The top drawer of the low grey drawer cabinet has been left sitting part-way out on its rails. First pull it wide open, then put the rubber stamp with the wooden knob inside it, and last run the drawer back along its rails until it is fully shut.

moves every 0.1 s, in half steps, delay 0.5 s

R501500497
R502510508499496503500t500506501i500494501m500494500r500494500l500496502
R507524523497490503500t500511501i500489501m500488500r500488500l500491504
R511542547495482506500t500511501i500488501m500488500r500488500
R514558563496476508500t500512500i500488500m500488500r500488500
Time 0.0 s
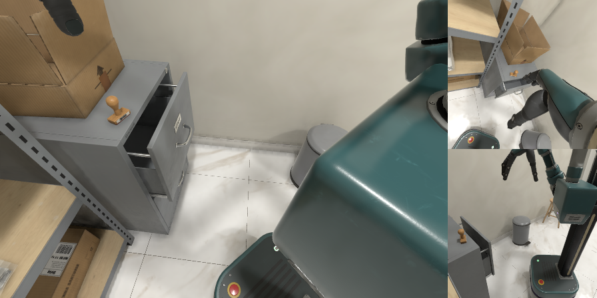C550 R462514297500600500439500579096t515488623i521606624m504606625r487607622l472604602e543470329

R517570572495472510500t500512500i500489500m500488500r500488500l501495503
R519576572495470510500t500512500i500489500m500488500r500488500l501490503
R519580572495472512500t500512500i500489500m500488500r500488500l501485502e558568591
R517580572495474512500t500511500i500490500m500490500r500494500l500485501e561572581
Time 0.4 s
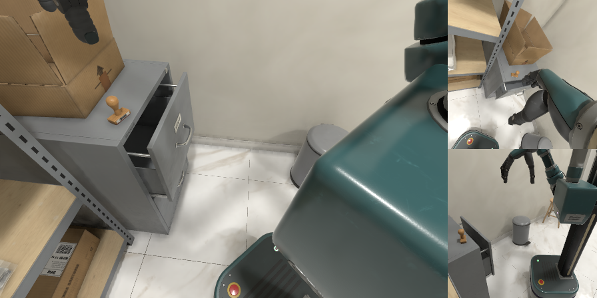C550 R463518300498600498435500576086t515496624i521596626m504597625r488598622l472598605e545471333

R516582570497474511500t500509499i500496499m500498499r500495500l500493500e561580573
R516584570499476511500t500499500i500498500m500498500l500499500e563588566
R515586569500478513500t500501500i500499500m500498500r500497500l500499500e564590555
R512586565500478513500t501511498i500493499m500496499e563588547
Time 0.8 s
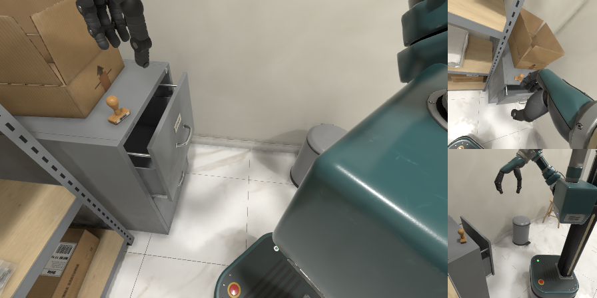C550 R466533316492599493421498561057t515511624i521582626m504582625r488582622l473588609e554482353

R512586563500480513500t500502500i500499500m500498500e560586538
R510586564500482515500t500508499i500495500m500497500l500499500e559584527
R512588563500484515500t499495501i500502501m500500501
R511590562502484514500i500502500
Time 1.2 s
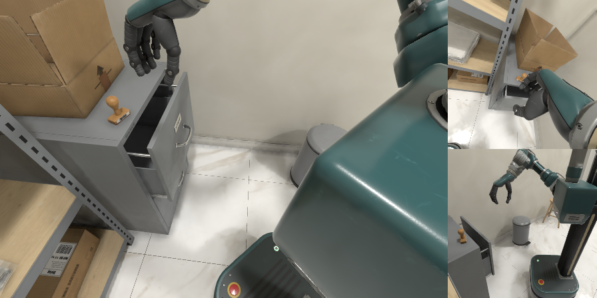C550 R469551332485598489411492545043t515518624i521575625m504576625r488576622l473578609e567499370

R510590560503486516500
R510592558505486515500m500501500
R512592557505488515500
R511594555505490517500e525552498
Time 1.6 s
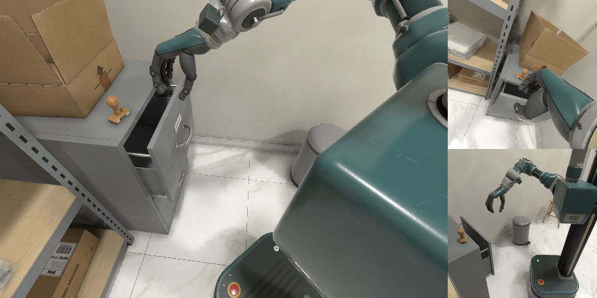C550 R471570346477596486407483531031t515525624i521571625m504572625r488575622l473577609e579517378

R511596553505492517500
R508596552505492517500
R508598552505492517500
R507600550506494519500
